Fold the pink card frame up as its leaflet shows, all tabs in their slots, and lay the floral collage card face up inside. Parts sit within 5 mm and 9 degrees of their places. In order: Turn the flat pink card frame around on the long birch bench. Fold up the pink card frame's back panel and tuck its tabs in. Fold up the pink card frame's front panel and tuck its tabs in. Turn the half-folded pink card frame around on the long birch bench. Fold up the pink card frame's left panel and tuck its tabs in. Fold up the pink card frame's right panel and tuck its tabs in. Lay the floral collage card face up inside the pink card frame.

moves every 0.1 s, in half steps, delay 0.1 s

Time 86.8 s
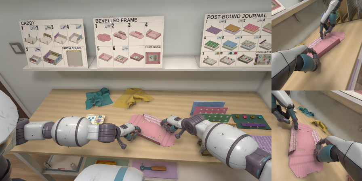C540 R549706391497600505457495590000t544595617i541636650m507550580e608614270 L483707379503600505443506418000t545404617i541361648m508450580e349648359

R497494497 L504494501
R493484487i498500500 L500484517496500501500i499505503
R479474485500494500500i500501500 L478468537492494506500
R460468487499486499500 L450458552487488507500i500499500e472454520
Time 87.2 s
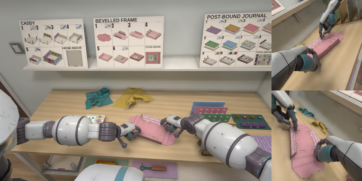C540 R547703390498600505456495590000t544595617i539635650m507550580e608613269 L482704382502600502444503417000t545404617i540366651m508450580e349646360

R445478491497482500500 L426464565483486509500i500498499e456448516
R435494493497480500500e493508524 L416480572480484512500e455452509
R438512493497480500500 L421498571480482512500i500499499e465464505
R449520495499480499500 L435506562482484510500e476472505
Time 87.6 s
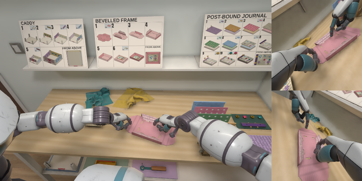C540 R534700389498600503445496583000t544595617i540636650m507550580e607614273 L466699395495599490454489412000t545404617i540364650m508450580e341636363

R470520496 L460512536487490507500
R489506500 L486502514
hold
hold
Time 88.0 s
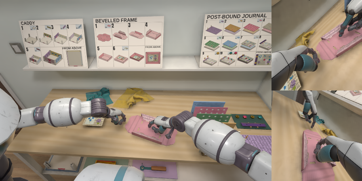C540 R531703388498600503440497580000t544595617i540636650m507550580e606616275 L461700400493598484458482411000t545404617i540364650m508450580e339635363

R497516497500508500500 L505516518500508500500
R494530494500516500500 L508530535500516500500
R496540493 L508536530
R501536493 L509528508
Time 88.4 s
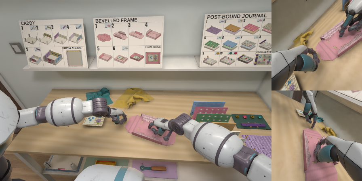C540 R530708387498600503446497584000t544595617i540636650m507550580e605619275 L462705404491598484452482414000t545404617i540364650m508450580e341635363

R503532491 L511518494
R503536491i500499500 L515514490500502500500i501500500
R501534496i501497501 L521512490
R500532497493500496500i502494502 L522510491i502502501
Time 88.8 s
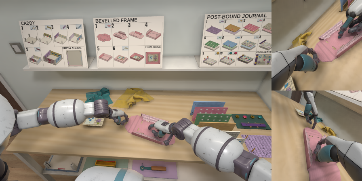C540 R530710386495600507447492584000t544595617i539642647m507550580e605619273 L464706403492599487452485414000t545404617i537363649m508450580e343637363

R497530500 L524510490
L524512490i504501500e523500511
Ri503494503 L520512491i509500500
Ri504494503 Li512500500
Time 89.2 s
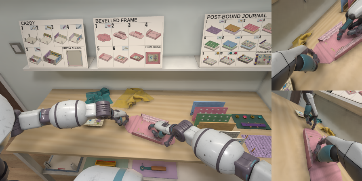C540 R530710386493599508447489584000t544595617i539640648m507550580e605619272 L467706402493599488454486412000t545404617i531365650m508450580e345638364

Ri504493503 Li514499500
Ri503491504 Li515499499
Ri503490504 L513508496i516499499
R497528500i503489504 L513500496i516499499
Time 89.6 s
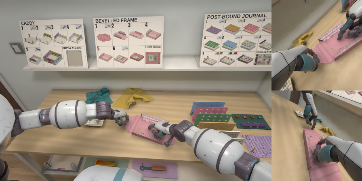C540 R530710386493599509448489585000t544595617i539639648m507550580e605619272 L466706402493599488455486412000t545404617i533365650m508450580e345638364

R497528500 L513490496i517499499
Ri503489504 L513482496i517499499
L514476494
Ri503490504 L517474491i515498498
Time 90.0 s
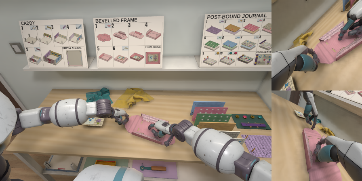C540 R530710387493599509448489585000t544595617i540637649m507550580e605620272 L466703403491599486456484412000t545404617i536365650m508450580e345637365

L521472490i516499498
R497530497 L528476485503512494500i516499498
Ri503490503 L535484481508512491500i517499498
R497530497 L543492475507512493500
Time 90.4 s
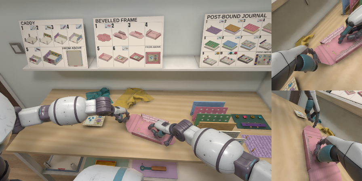C540 R529710387493599509448489585000t544595617i540636650m507550580e605620272 L468697402494599490456488411000t545404617i538365650m508450580e345636365

L549496475i517498498e527502509
R499532499 L552496478i512501499e537498516
R501530499 L549490484i506502500e538496518
R501530496 L544496484i503501500
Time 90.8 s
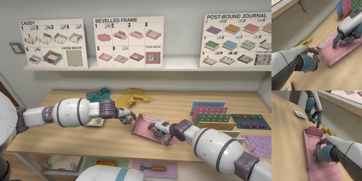C540 R530710387493599509448489585000t544595617i542636649m507550580e605620272 L478696397494599491453490413000t545404617i552364649m508450580e352637367

R501530496 L538500484i502501500
R500530497i501491503 L535512484i503499499
L534522485i504499499
R499532499i500492503 L525530488i504498499
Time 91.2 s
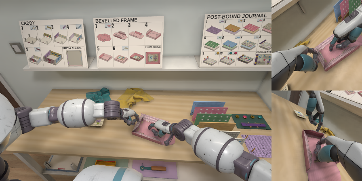C540 R530710388493599509448489584000t544595617i541635650m507550580e605620273 L482696395495600492454490412000t545404617i546366650m508450580e356638368

L518534493
L507538498i501500500
L501536501i500501501
L497536503i498501501
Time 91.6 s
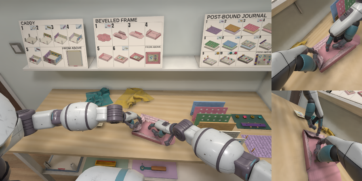C540 R530710388493599509447489584000t544595617i541636650m507550580e605620273 L485701394496600492451491413000t545404617i548362648m508450580e358642367

Ri499492503 L493532504i497502501e497502497
L487526507i496503501e493496499
L483518512i496504502
L480518512i494505502
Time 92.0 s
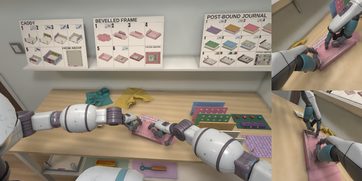C540 R530710388493599509447489584000t544595617i541636650m507550580e605620273 L484704394496600493450492414000t545404617i548360648m508450580e356642366

L479520513i493506503
Ri499491503 Li492507503
L490516507i492508503
Li491509504
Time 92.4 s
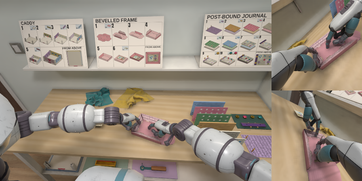C540 R530710388493599509447489584000t544595617i541637649m507550580e605620273 L482705395497600493449493415000t545404617i546360648m508450580e354642365

Ri498491503 Li490509504
R500526500 L493514504i489509504
R494510509i498490504 L507504498i489510504
R490490516 L524490493i488512504
R492472517 L530478490i490511504
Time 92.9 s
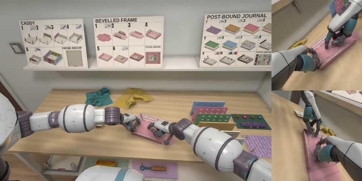C540 R528708389494600506447492584000t544595617i540632651m507550580e605620275 L484704394496600492449491414000t545404617i537365650m508450580e357642366

R499460507491502492500 L525468491
R513454490491510494500i500502499 L518472493499506501500i503497499e514482514
R528460471493518496500i501507497 L513484496501518499500i507493498e500480511
R542476460491528497500i501508497 L510498501503528497500i507493498
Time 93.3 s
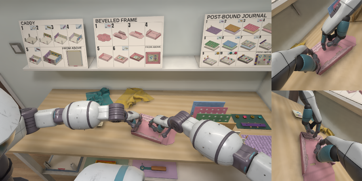C540 R530701388498600502450497587000t544595617i539629652m507550580e605618275 L488699393495600492447490416000t545404617i534370652m508450580e360640368

R546490455490534499500 L511504505503534494500
R549498455490536499500 L513508507503536494500
R549500455490536499500 L514508508503536494500
R547498457489536497500 L516506510503536494500
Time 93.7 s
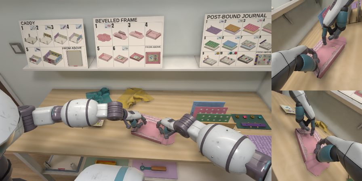C540 R540698379498600497472503596000t544595617i540635650m507550580e609611266 L491699394496600495428494431000t545404617i539364650m508450580e358637369

R545496457489536497500 L516506510503536494500e496478510
R545496460490536499500 L519508510503536494500e502476513
R546498461490536499500 L520508511501536493500
R546498464490536499500 L523508511501536493500
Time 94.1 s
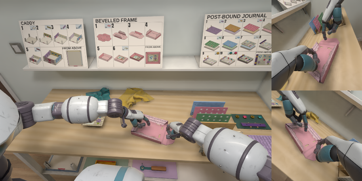C540 R550697369497599490502510599000t544595617i540635650m507550580e611602258 L495700397499600499411499454000t545404617i540364650m508450580e359632372

R545500465489534497500 L521512512503536494500
R536510471490534496500 L519518515503536494500
R527520478491534497500 L510526518501534496500
R513520487493522499500 L503520514500522497500
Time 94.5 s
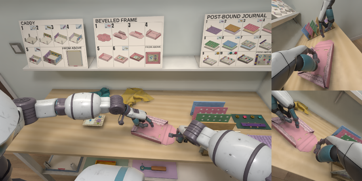C540 R558698363495599484527516595000t544595617i540636650m507550580e612599255 L499703400502600501402502479000t545404617i540364650m508450580e362628375

L502508507500508497500
hold
hold
hold
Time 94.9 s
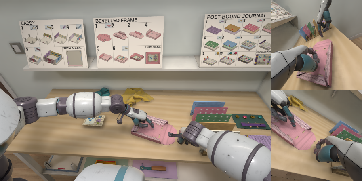C540 R558699362495598483530518594000t544595617i540636650m507550580e612600255 L499704400503600501402503482000t545404617i540364650m508450580e362628375

hold
R492516503500498500500 L496516496500498500500
R482530505 L491530492
R483536503e496522516 L490540490500498500500
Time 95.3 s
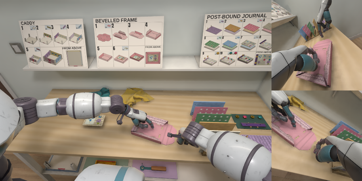C540 R557701363495598483529518594000t544595617i540636650m507550580e611601256 L499706400503600501402503481000t545404617i540364650m508450580e362629374

R487528504 L490538496
R489516506 L491534497
R482514505i501501500 L493538496i500501500
R479512507i502500500 L496538496i501504501e507506501
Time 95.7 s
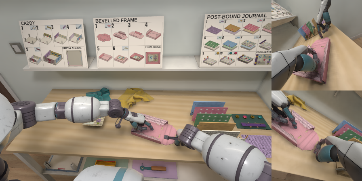C540 R554704364495599485530516594000t544595617i539637649m507550580e610605259 L497710399507600501402507481000t545404617i539359648m508450580e359633371

R479512510 L500536497
R479510510i504498500 Li502506502
R479510510i504499500 L503530497
R480510509
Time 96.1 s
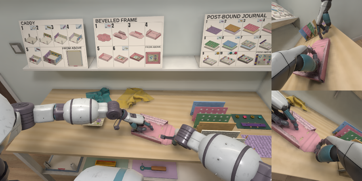C540 R551705365496599486532515594000t544595617i533636649m507550580e610608260 L497711399511599501403511480000t545404617i539359647m508450580e358634371

Ri508500500 Li503506503
Ri511500500 L503528497i503507504
Ri513500500 Li503508504
Ri514500500 Li502509504
R493502504i515500500 Li502512505
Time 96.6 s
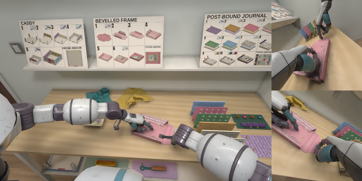C540 R551705365496599486533515593000t544595617i531636649m507550580e610609261 L497711399511599501403511480000t545404617i540359648m508450580e358634371

R493492504i516500500 L504530496i502512505
R492482506i516500500 Li502513505
R489476506 Li502513505
R486474506i515500500
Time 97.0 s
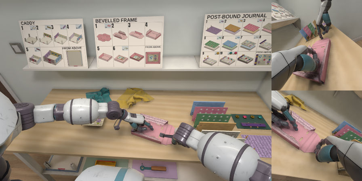C540 R551703365496599484534517593000t544595617i535636650m507550580e610608261 L498711399512599501403512480000t545404617i540362649m508450580e358634371

R482474507501488504500i516499499 L501532496
R472478509507488501500i517499499 Li503512504
R463484512513490501500 L501534496
R454490514510490501500i517500498 L501534496i503510503
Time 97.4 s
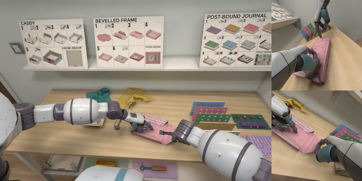C540 R551697365497599486534515593000t544595617i537635650m507550580e610606260 L498711399512599501403512480000t545404617i540364650m508450580e358634371

R451494519i516500498 L501534496i503510503
R451498522i512499498 L501534499
R455492523i503500499
R458496520i500501500 L499532499
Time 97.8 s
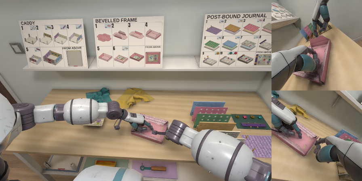C540 R541695369497600491531510594000t544595617i553635649m507550580e608612265 L498711399512599501403512479000t545404617i542364650m508450580e358634371

R463502518i498501500 Li500510503
R466512515i501502500
R471522513499494501500i503503499 L500534497i500510503
R478530512e492518517 Li500510503
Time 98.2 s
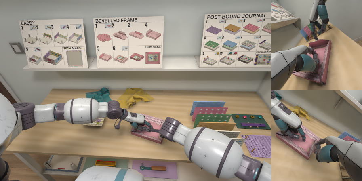C540 R535695371497600491532510594000t544595617i543634650m507550580e606618269 L499711399511599501403511480000t545404617i541365650m508450580e359634371

R486534509i505503498
R492536506i504502498
R497538503i503501499
R504536499i499499500 Li499510504
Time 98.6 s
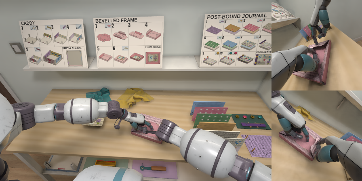C540 R532700373497600492530509595000t544595617i546639648m507550580e605621271 L498711399512599501403512480000t545404617i541364649m508450580e359634371

R510534498i498499501
R515526496i496497502 Li499511504
R520520494i495497502
R523518494i494495502 Li499511504
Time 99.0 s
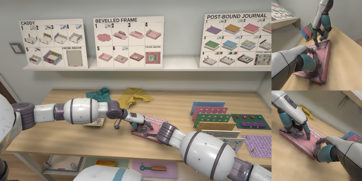C540 R533703372497600492528508596000t544595617i548641647m507550580e605620269 L498711399512599501403512480000t545404617i541363649m508450580e359634371

R523520494i492494503 Li498511504
Ri492494503
R514516497i491491504
Ri491493504 Li499512504
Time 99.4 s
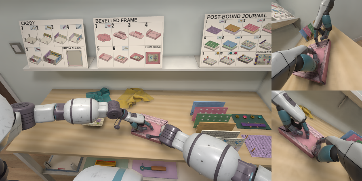C540 R535704371497600493527507596000t544595617i547642647m507550580e606619268 L498711399511599501403511480000t545404617i540363649m508450580e359634371

Ri490492504
R508514500i489491504 L503530500
R494502506i491489505 L511514503
R479490513i490488505 L520494503
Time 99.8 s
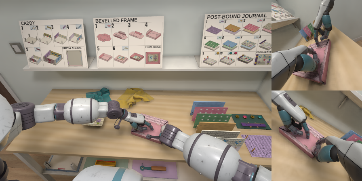C540 R535704371497600493527507596000t544595617i544641647m507550580e606620268 L499711399511599501403511481000t545404617i540364649m508450580e360633372

R473478513i491487505 L518476504
R476464510 L510460501i499507502
R492438503504498499500i501502499 L500438500i499501500
R508420494514494497500i505507498 L489428497500498506500i500492497e490454516
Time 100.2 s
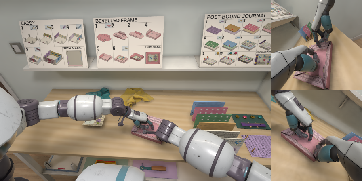C540 R530698374497600491529510595000t544595617i534628653m507550580e605621272 L502704400505600501402505481000t545404617i539375653m508450580e362628375

R536422480518492495500i506507497 L466440501502488507500i501489497
R562434474518490498500i504504498 L445462502504476510500i501491497
R582450470518490498500 L431480505507468513500
R590456467518492498500 L428488505510466513500
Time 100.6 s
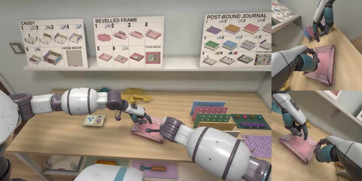C540 R539682371500600504522496597000t544595617i540635650m507550580e611602257 L493693401500600504405501470000t545404617i540365650m508450580e354623375

R594462466518492498500 L425494505510464513500
R597464466518490498500 L424496504509464514500e460498487
R597466469518490498500e492376422 L425496505509464514500e466494489
R599464470520492497500 L425498505510466515500e469496489
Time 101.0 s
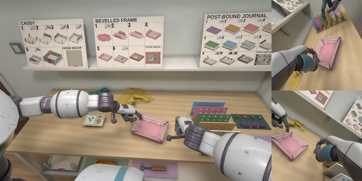C540 R558673365501598517515483597000t544595617i540636649m507550580e612574240 L477690402489599509416496446000t545404617i540364650m508450580e345623371

R599464470520492497500 L424500507510466515500e471500486
R596464470518490498500 L425500505510466515500e476500488
R596464470518490498500 L424500507509464514500e479500490
R589468472517492497500e478480428 L425504505509464514500e481502490
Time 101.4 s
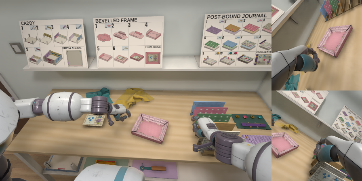C540 R578665359502595531508469595000t544595617i540636649m507550580e607559225 L461689404478597512432494427000t545404617i540364650m508450580e339623369

R558482481510496498500e487494454 L425504508510464515500e483502492
Re496500485 L425502508510464515500e486502492
R503504503500500500500 L425508508510466515500e487504493
L422508511510466515500e487504493
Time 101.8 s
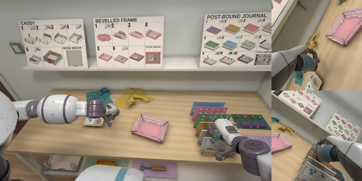C540 R588661356502593537505463593000t544595617i540636649m507550580e605558219 L447689405468594512451494413000t545404617i540364650m508450580e336623367

L422508511509464514500e490504493
L424506510509464514500e491506492
L424506510510464515500e493506493
L429508510507468515500e493506493
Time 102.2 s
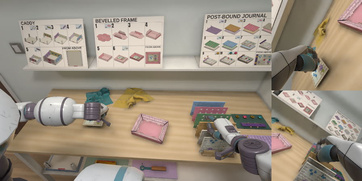C540 R588661356502593537505463593000t544595617i540636649m507550580e605558219 L429690408456590508477498403000t545404617i540364650m508450580e332624364

L453508505504478510500e499504496
Le503502500
L499504499
hold
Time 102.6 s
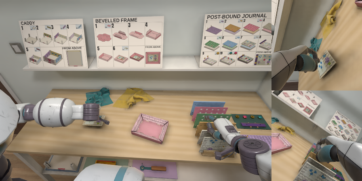C540 R588661356502593537505463593000t544595617i540636649m507550580e605558219 L420690409451587505491500400000t545404617i540364650m508450580e331624364

hold
Lt499508510i497500501
Lt496532528i491502502m500499504
Lt488577538i488505503m501499507
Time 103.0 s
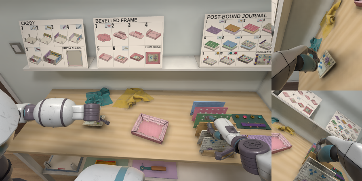C540 R588661356502593537505463593000t544595617i540636649m507550580e605558219 L421690408451587505490500400000t544408622i538364650m508450580e331624364

Lt485590528i487506503m501497510
Lt483577509
Lt487543497i494503501m500497505
Lt492520495m500498503
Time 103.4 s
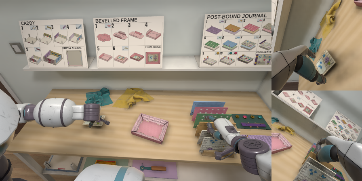C540 R588661356502593537505463593000t544595617i540636649m507550580e605558219 L421691408451587505490500400072t528501655i524370653m509447590e331624364

hold
L499504504t498498500i499501500
L500518520t499495501i499504501
L502534535i499506502
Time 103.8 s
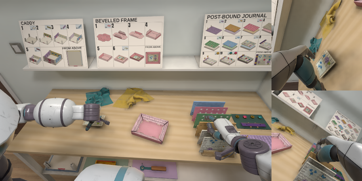C540 R588661356502593537505463593000t544595617i540636649m507550580e605558219 L420691409451587505490500400083t522512652i522371653m509446593e331624364

L502544544
L504546542
L502550530500502500500e516514501
L502554516e513514498
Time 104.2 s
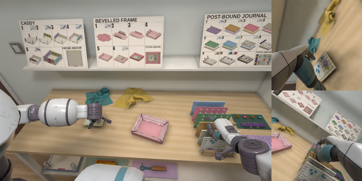C540 R588661356502593537505463593000t544595617i540636649m507550580e605558219 L421700418450587504491499400076t522507653i521377655m509446593e335628364

L500536508
hold
L500500503
hold
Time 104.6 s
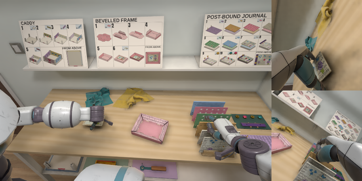C540 R588661356502593537505463593000t544595617i540636649m507550580e606558219 L421706419450587504490499401075t522507653i521377655m509446593e336629364

hold
Lt500498500
Lt500495500i500504500
hold
Lt500496500
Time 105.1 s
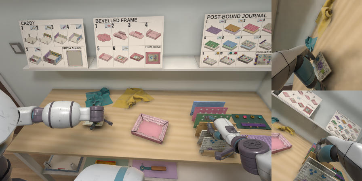C540 R588661356502593537505463593000t544595617i540636649m507550580e606558219 L421706419450587505490500401069t522503653i521381655m509446593e336629364

Lt500496500i500503500
Lt500496500i500503500
Lt500496500i500503500
Lt500496500i500503500
Lt500499500i501500500
Lt500495501i501504501m500500498
Lt500491501i501509501m500501496
Lt500490501i500510501
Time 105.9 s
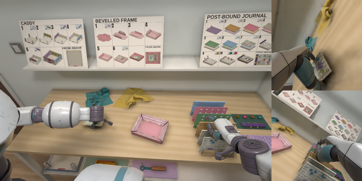C540 R588661356502593537505463593000t544595617i540636649m507550580e606558219 L421706419450587505490500401062t522497654i522384655m509446592e336629364

Li500510501m500500496
Lt500490500m500500496
Lm500500496
Lm500500496
